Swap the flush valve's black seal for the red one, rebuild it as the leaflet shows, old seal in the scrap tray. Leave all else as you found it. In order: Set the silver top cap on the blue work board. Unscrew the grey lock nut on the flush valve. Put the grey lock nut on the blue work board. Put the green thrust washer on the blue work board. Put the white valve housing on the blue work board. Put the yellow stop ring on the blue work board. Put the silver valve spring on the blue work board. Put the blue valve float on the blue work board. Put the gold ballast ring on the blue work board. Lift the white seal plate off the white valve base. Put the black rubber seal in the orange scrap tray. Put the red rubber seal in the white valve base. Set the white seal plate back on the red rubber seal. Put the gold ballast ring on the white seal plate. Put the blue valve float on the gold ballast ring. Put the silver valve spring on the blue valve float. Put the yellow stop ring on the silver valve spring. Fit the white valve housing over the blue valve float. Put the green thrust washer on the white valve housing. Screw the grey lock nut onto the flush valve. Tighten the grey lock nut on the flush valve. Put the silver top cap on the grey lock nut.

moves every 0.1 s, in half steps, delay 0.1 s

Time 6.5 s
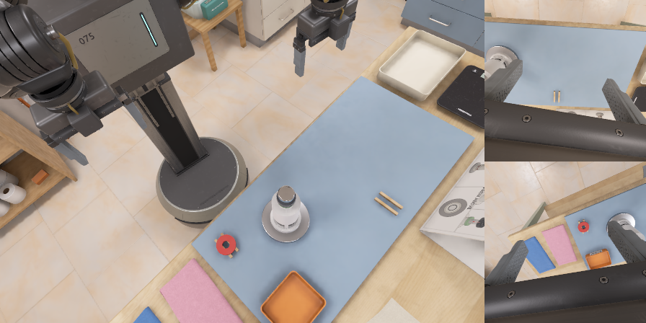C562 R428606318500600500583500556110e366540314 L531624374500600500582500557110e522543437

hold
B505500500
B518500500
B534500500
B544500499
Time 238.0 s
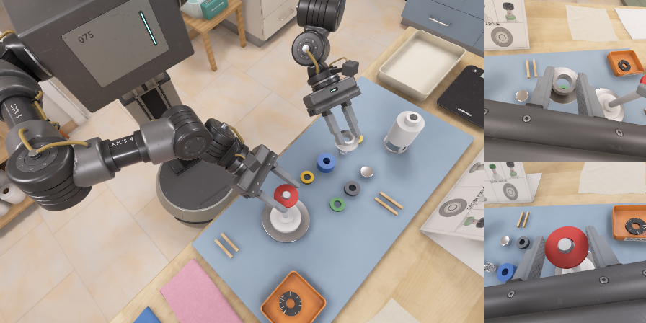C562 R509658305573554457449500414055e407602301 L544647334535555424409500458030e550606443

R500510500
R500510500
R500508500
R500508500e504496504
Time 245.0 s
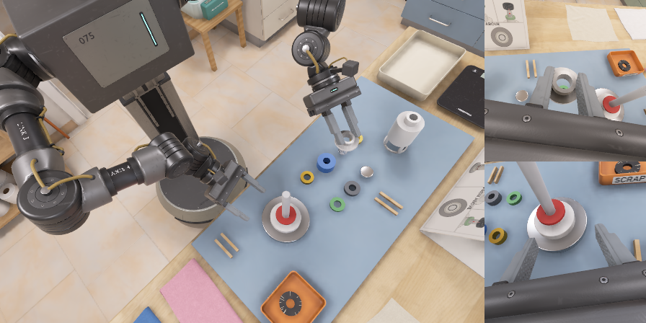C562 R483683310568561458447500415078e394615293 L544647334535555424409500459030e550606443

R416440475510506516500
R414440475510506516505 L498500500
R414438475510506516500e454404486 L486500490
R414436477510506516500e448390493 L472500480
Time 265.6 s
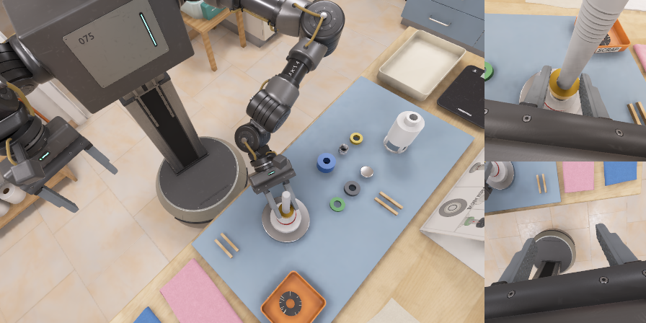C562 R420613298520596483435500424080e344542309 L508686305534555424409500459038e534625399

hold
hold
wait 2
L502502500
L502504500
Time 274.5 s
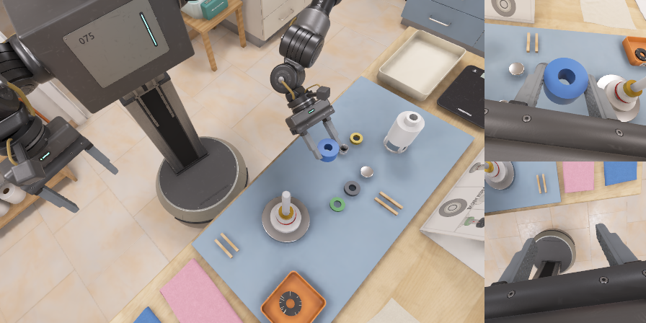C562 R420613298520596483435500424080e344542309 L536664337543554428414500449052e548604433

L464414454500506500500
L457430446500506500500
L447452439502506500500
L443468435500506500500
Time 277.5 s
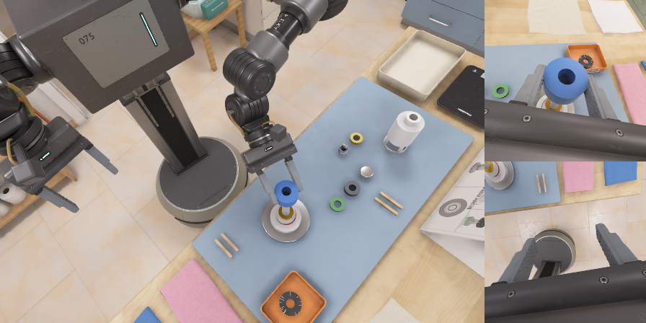C562 R420613298520596483435500424080e344542309 L507655305535554424409500459052e530594394

L500512502
L500510502
L502510502
L500506500
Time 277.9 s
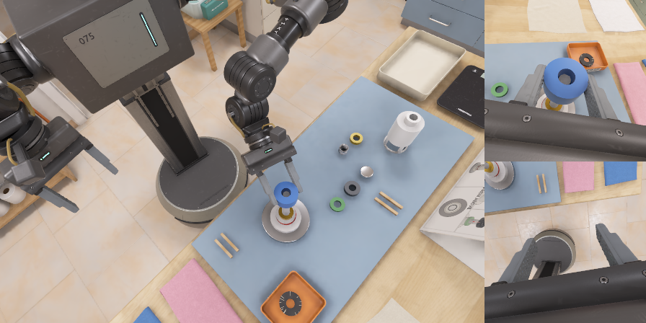C562 R420613298520596483435500424080e344542309 L507657305535554424409500458052e531595394

hold
L500500500
hold
hold
L498510502
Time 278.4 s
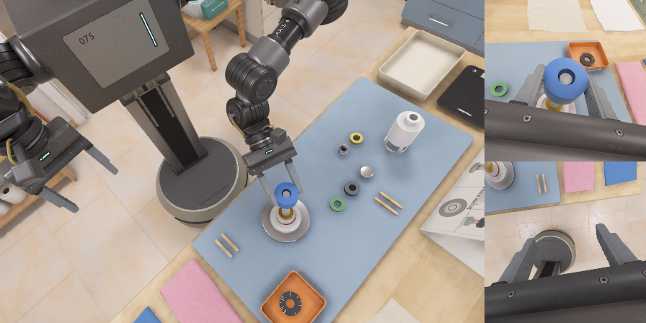C562 R420613298520596483435500424080e344542309 L507658305535555424409500459052e531596394

L498522502
L498532502
L500534500e502518500
L500532500
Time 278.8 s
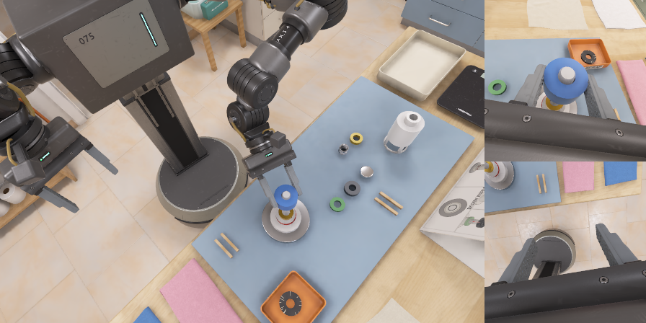C562 R420613298520596483435500424080e344542309 L507663305535555424409500458052e531599393

L500530500
L498534502
L500532500
L500532500
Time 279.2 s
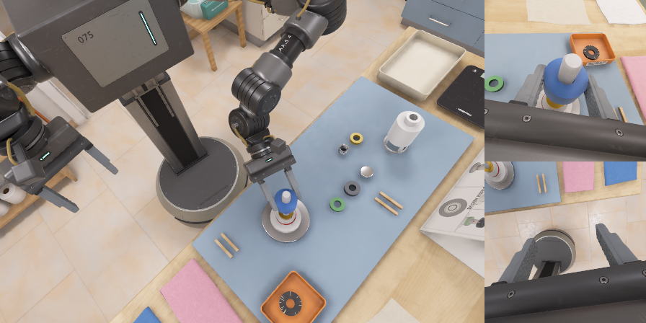C562 R420613298520596483435500424080e344542309 L507669305535555424409500458052e531604393

L500532500
L500532500
L498534500500502500500
L500532500
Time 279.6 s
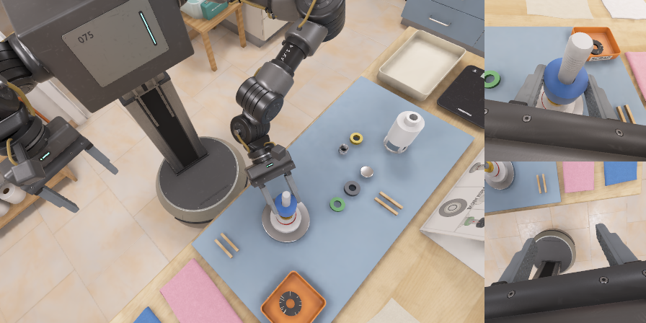C562 R420613298520596483435500424080e344542309 L507676305535555424409500459052e532608393

L500532500
L502530502
L500526502
L500516502
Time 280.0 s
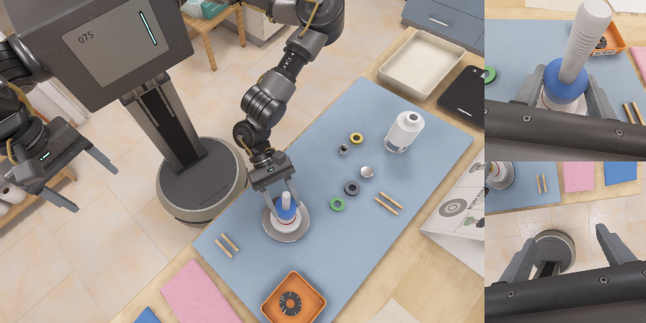C562 R420613298520596483435500424080e344541309 L507681305534555424409500459052e532612394

hold
L500500500
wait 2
L500500500
L500502500
L500504500
L498506500
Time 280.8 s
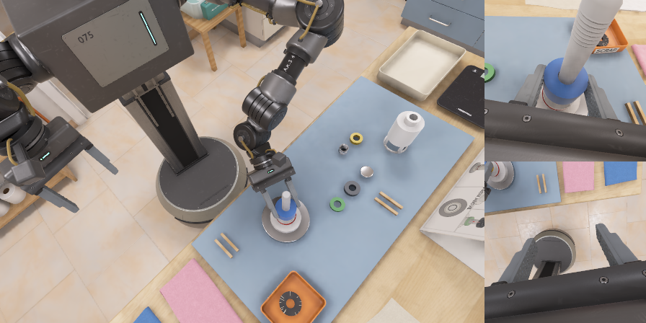C562 R420613298520596483435500424080e344541309 L507683305534555424409500459052e532613394

L498506500
hold
L500504500
L500504500
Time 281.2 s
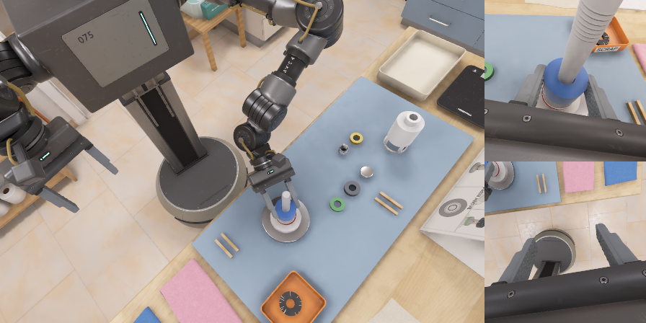C562 R420613298520596483435500424080e344541309 L507684305534555423409500459052e532613393

L498504502
L498504502
hold
L500500500500500500500
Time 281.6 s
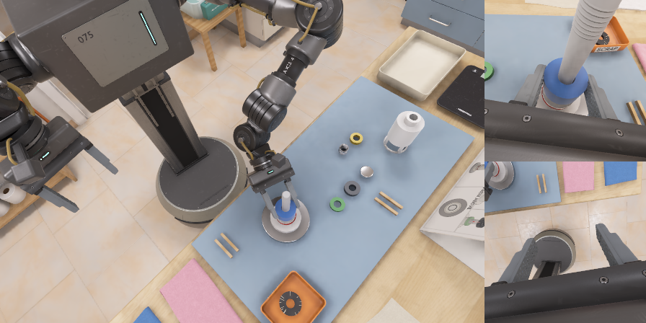C562 R420613298520596483435500424080e344541309 L507684305534554423409500459052e532613393

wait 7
L500498500500500500518
hold
hold
hold
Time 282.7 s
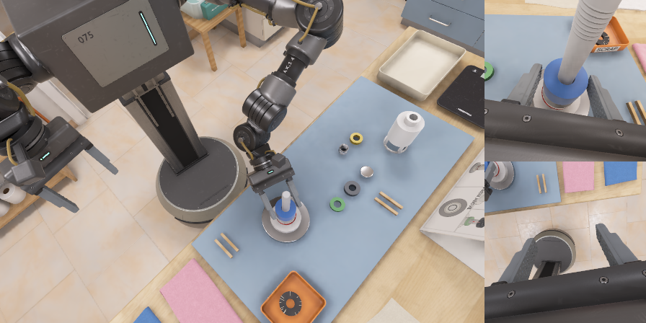C562 R420613298520596483435500424080e344541309 L507684305534554423409500459070e532613393

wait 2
L494496514
L490492528
L486488540
L484488542
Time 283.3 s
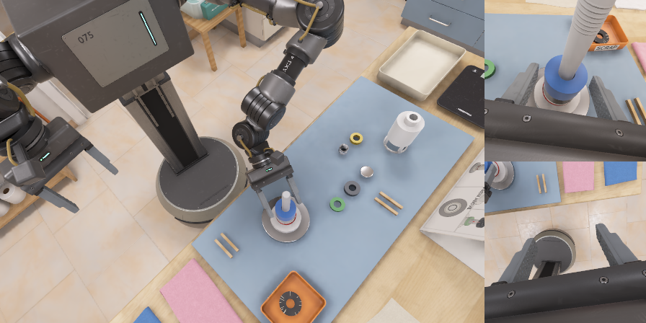C562 R420613298520596483435500424080e344541309 L506683308534554423409500459070e533613395

L486490546
L494492546500498500496
L520500550502496500500
L545506554500494500495e533494554
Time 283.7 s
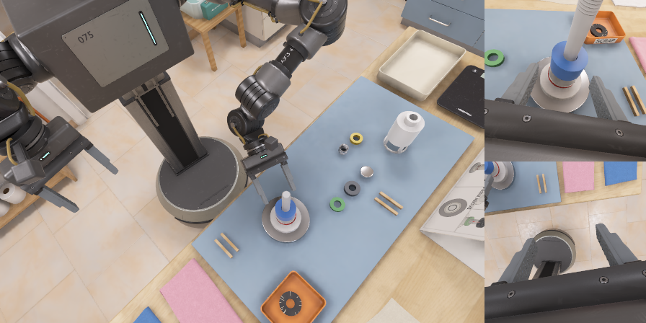C562 R420613298520596483435500424080e344542309 L504681317535554423409500459068e535614399

L565510561500494500496
L575512563500492500495
L579510565500492500496
L579510563500492500495
